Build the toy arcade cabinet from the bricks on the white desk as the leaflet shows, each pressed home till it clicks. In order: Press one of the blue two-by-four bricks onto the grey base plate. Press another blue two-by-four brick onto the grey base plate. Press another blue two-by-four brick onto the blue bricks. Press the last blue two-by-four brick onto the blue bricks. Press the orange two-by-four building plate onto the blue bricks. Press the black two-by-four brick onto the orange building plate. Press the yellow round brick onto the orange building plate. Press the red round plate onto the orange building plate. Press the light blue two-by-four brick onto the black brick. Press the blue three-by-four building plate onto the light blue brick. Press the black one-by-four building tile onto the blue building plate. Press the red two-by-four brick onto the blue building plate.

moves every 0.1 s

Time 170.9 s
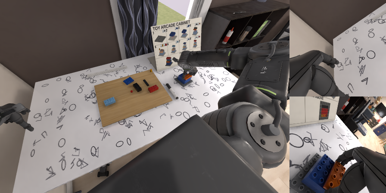C555 R573629387502600499583500556058t512505604i520576605m505576605r492536547l482535543e596551322 L391595291500600500569500427081t512508604i520414605m505413605r491466555l482467550e379537204 E467555

Rt500499500i500501500m500501500
Rt500499500i500502500m500502500
Rt500498500i500502500m500502500
Rt500494500i500505500m500505500r500499501l500499501
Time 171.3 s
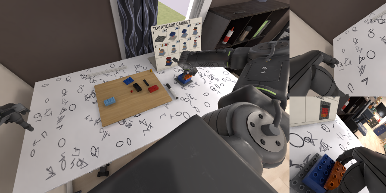C555 R573630387501600498583500556065t511502604i520579605m506579605r492536547l482535543e596551322 L391595291500600500569500427081t512508604i520414605m505413605r491466555l482467550e379537204 E467555

Rt501490500i500509500m500509500l500500502
Rt501493500i500506500m500506500r500500504l500499503
Rt501498500i500501500m500501500r500499503l501497503
Ri500496500m500498500r500499506l501498504
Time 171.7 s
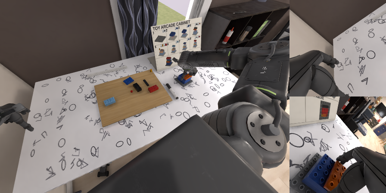C555 R573630387501600498583500556077t512494604i520583606m506585605r492534551l482533547e596551322 L391595291500600500569500427081t512508604i520414605m505413605r491466555l482467550e379537204 E467555

R500497499
R500495499i500502499r500500504l500500502
R500492498l500500501
R500489498l500500501
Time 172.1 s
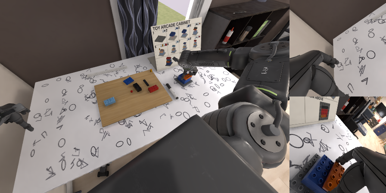C555 R573628387501600499583500556075t512495604i520580607m506584605r492534555l482533549e596551321 L391595291500600500569500427081t512508604i520414605m505413605r491466555l482467550e379537204 E467555

R500486498
R500486499
R500490499
R500494499
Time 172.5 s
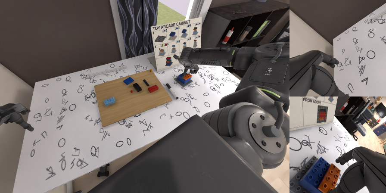C555 R573624387501600499583500556075t512495604i520580607m506584605r492534555l482533550e598551320 L391595291500600500569500427081t512508604i520414605m505413605r491466555l482467550e379537204 E467555

hold
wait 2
Rt500504500i500505498m500497500
Rt500509500i500499498m500492500
R500500499500500501500t500513500i500495498m500488500
